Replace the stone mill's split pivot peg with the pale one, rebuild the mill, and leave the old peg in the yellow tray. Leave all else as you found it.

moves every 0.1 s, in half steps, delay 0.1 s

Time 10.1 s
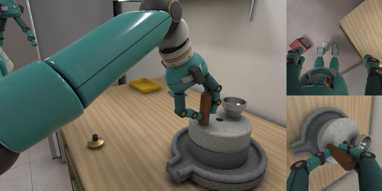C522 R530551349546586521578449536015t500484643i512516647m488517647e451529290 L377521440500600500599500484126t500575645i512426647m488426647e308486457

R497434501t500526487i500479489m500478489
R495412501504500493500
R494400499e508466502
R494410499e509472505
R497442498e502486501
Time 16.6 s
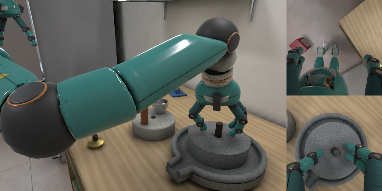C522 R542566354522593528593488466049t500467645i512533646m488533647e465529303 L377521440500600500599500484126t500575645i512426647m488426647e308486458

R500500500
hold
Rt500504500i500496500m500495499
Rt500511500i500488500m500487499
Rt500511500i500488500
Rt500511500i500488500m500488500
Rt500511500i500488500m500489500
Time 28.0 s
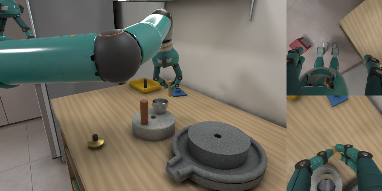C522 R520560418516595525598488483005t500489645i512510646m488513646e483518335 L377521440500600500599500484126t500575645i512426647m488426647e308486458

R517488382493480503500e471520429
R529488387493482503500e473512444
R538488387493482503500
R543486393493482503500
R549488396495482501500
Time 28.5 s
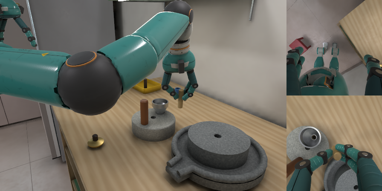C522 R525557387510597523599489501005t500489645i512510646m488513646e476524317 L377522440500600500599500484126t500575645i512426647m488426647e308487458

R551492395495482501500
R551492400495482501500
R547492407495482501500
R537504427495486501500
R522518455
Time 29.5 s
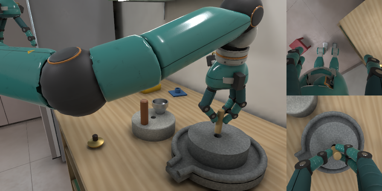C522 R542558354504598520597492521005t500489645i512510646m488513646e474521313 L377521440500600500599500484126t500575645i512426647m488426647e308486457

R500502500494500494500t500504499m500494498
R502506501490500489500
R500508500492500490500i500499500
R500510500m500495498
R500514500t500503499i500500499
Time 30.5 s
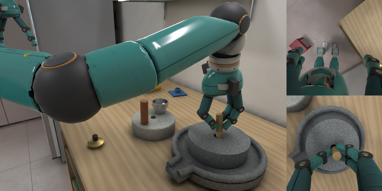C522 R542562353510599514597487522007t500488645i512512647m488512646e472522311 L377521440500600500599500484126t500575645i512426647m488426647e308486457

hold
R500508500m500497499
R500518500t500503499i500498499m500498499
R500526500t500502499
R498526499i500499499m500499499
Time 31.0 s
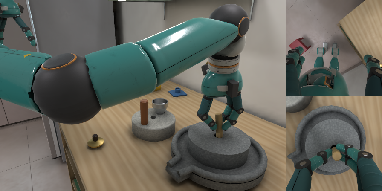C522 R542563354510598514597487522006t500488645i512512647m488512646e472523311 L377521440500600500599500484126t500575645i512426647m488426647e308486457

R499518497i500498499m500499500
R501508498t500503499i500497499m500498500
Rt500505498i500495499m500496499
hold
hold
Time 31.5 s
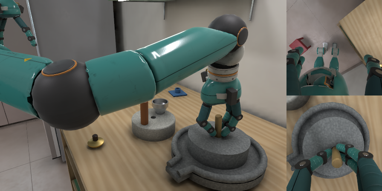C522 R542567353510599514597487522007t500488645i512512647m488512646e472525310 L377521440500600500599500484126t500575645i512426647m488426647e308486457

R500492500i500496499
R501482498t500504499i500497499
R502484492500500504500m500498500
R505492484498500511500t500503499
R506500483499500513500t500502499i500498499m500499500
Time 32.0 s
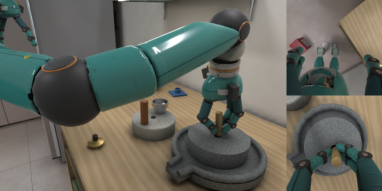C522 R542564353509599514597488522007t500488645i512512647m488512646e472523311 L377521440500600500599500484126t500575645i512426647m488426647e308486457

R507502485500500512500i500499499
R504506489500500507500t500501499
R501506494m500500499
R499508497t500502499m500499499
R500508500t500504499i500497499m500498499
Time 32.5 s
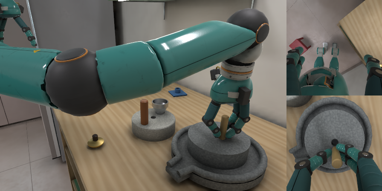C522 R543565349500599514598497522008t500487645i512512647m488512646e474522314 L377521440500600500599500484126t500575645i512426647m488426647e308486457

R500506500t500506498i500495499m500496499
Rt500507497i500494498m500495498
Rt500506498m500496499
R502502501t500505498i500495498
Rt500504499i500496499m500497500
Rt500502500i500499500m500499500
Rt500499500i500501500m500501500
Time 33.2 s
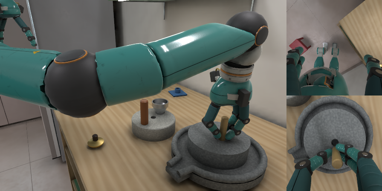C522 R543566349500599514598497522006t500488645i512511647m488512646e474522314 L377521440500600500599500484126t500575645i512426647m488426647e308486457

Rt500498500i500502500m500502500
Rt500497500i500503500m500503500
Rt500496500i500504500m500504500
Rt500494500i500507500m500507500
Rt500494500m500505500
hold
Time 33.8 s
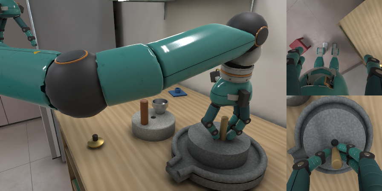C522 R543566349500599514598497522016t500483646i512516647m488516646e474522314 L377521440500600500599500484126t500575645i512426647m488426647e308486457

hold
R500498500
R500490500498500496500
R499478502495500492500
R497470501492500490500
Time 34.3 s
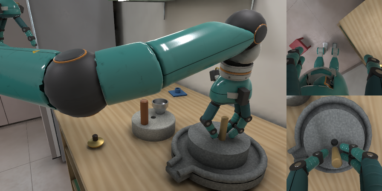C522 R543565349502599513597495522024t500479646i512520647m488519646e474522314 L377521440500600500599500484126t500575645i512426647m488426647e308486457

R497468501490500489500e499490495
R500478500492502493500e498492496
Re500496500
R500500500
hold
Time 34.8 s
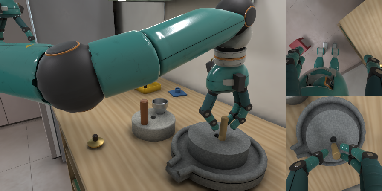C522 R543560349508599507597490521024t500479646i512520647m488520646e473519312 L377521440500600500599500484126t500575645i512426647m488426647e308486458

Rt500503500i500497500m500499501
Rt500505500i500495500m500496501
Rt500505500i500495500
Rt500505500i500495500m500494500
Rt500501499i500499499m500498499
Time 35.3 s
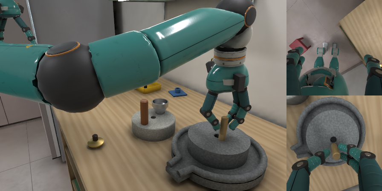C522 R543559349508599507597491521015t500484646i512516647m488516647e473519313 L377521440500600500599500484126t500575645i512426647m488426647e308486457

Rt500509497i500493498m500493498
Rt500501500i500499500m500498500
Rt500508497i500494498m500493498
Rt500513494i500489496m500489495
R500494500t500514493m500489495
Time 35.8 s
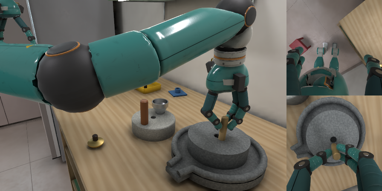C522 R543559349508599507597491521007t500488644i512512646m488512646e473519313 L377521440500600500599500484126t500575645i512426647m488426647e308486457

R500490500t500512495
R498488508t500511495i500493497
R494492517t500510496m500491497
R494496522i500494498
R495502520t500509496
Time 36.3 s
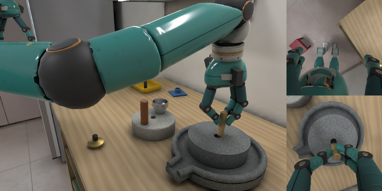C522 R542557352508599507597490521004t500489644i512510645m488511646e474518313 L377521440500600500599500484126t500575645i512426647m488426647e308486457

Ri500495498m500492497
R498502503t500508497
Rt500507497i500495498m500493497
R500500500i500496498
Rt500506498
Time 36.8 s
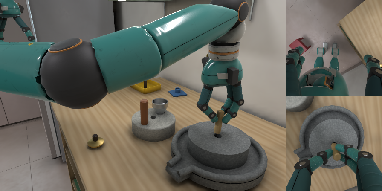C522 R541558354508599507597491521005t500489644i512510645m488511646e474518314 L377521440500600500599500484126t500575645i512426647m488426647e308486457

R502502501497500498500i500496499m500494498
R501504503491498495500
R499506502491498495500t500507497m500493498
R500506500
R501512498t500506498m500494498
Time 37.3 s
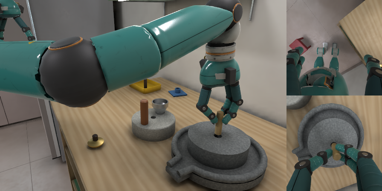C522 R541559354511599502597489523005t500489644i512510646m488512646e474518314 L377521440500600500599500484126t500575645i512426647m488426647e308486457

R500518500t500505498i500497499m500495498
R500514500t500504498i500498499
Rm500496498
Rt500503499
Rt500504499
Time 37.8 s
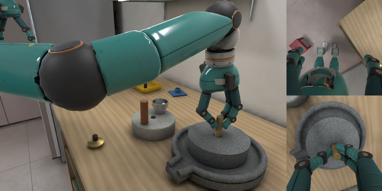C522 R542561354511599503597489523005t500489644i512511646m488512646e474519313 L377521440500600500599500484126t500575645i512426647m488426647e308486457

Rt500506498i500497499m500494498
R500508500
R500518500t500505498
R500524500m500495498
R500522500t500504498i500498499
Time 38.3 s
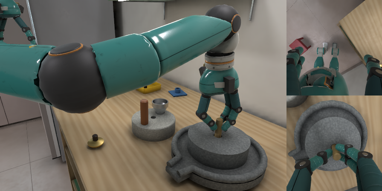C522 R542564354511599503597489523005t500489645i512511646m488512646e473520313 L377521440500600500599500484126t500575645i512426647m488426647e308486457

R500514500t500504499m500496499
hold
Rm500495498
Rm500495498
Rt500503499m500496499
Rt500501500i500499500m500499500
R500500500t500499500i500501500m500501500
R500492500t500498500i500502500m500502500
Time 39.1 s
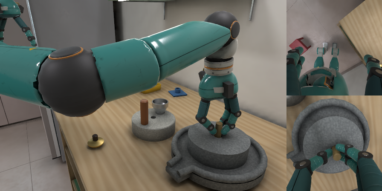C522 R542566354511599503597489523006t500488645i512511646m488512647e473521313 L377521440500600500599500484126t500575645i512426647m488426647e308486457

R500484500t500497500i500504500m500503500
R500468500t500496500i500505500m500504500
R498450499t500489500i500511500m500510500
R487440506501498498500t500481500i500518501m500518500
R473440514501492498500t500481500i500519501m500518500
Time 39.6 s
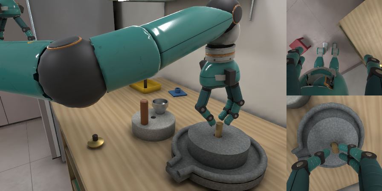C522 R541557354511599503597489523022t500480645i512519646m488520647e473518313 L377521440500600500599500484126t500575645i512426647m488426647e308486457

R447450529503478495500e484502476
R424466545506462490500
R409480555508456486500
R403486556509456489500t500499500e472520465
R403488556509456489500e474500470
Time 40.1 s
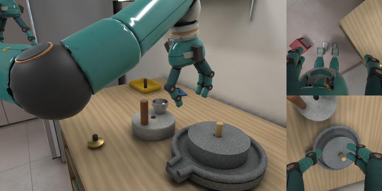C522 R523547365518598511585479548054t500464645i512535647m488535647e469519306 L377521440500600500599500484126t500575645i512426647m488426647e308485457

R403490556509456489500e476500474
R407492554509456489500
R413498551508456491500
R438512537506468494500
R464528521
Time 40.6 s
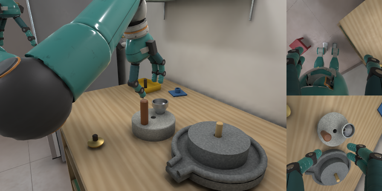C522 R499545379521594526558467575054t500464645i512535647m488535647e463521300 L377521440500600500599500484126t500575645i512426647m488426647e308486457

R485524510502496501500
R495510504
hold
hold
R500528500
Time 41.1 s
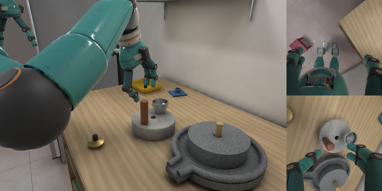C522 R496549381520594527555466576054t500464645i512535647m488535647e463524300 L377521440500600500599500484126t500575645i512426647m488426647e308486457

R502556501
R502566501
R502566501
R500558500500498500500
R500546500
